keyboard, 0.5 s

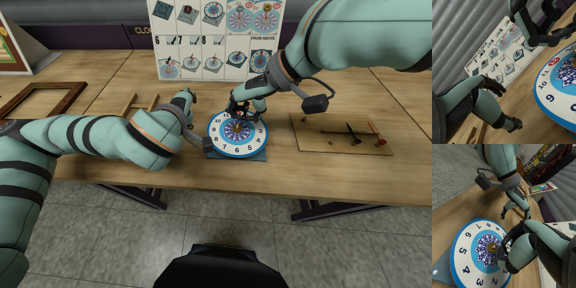R 53 260 234, 1 100 0, -95 1 31, 2, tips 15 28 91, 15 47 92, 5 37 56. L -77 283 283, 3 89 45, -5 45 -89, 60, tips 13 -3 104, 18 -75 105, 4 -75 105. Base. Camera 328, -3 84 54, 100 4 0

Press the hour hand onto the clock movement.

R> a11 f5 s1 q14 x2
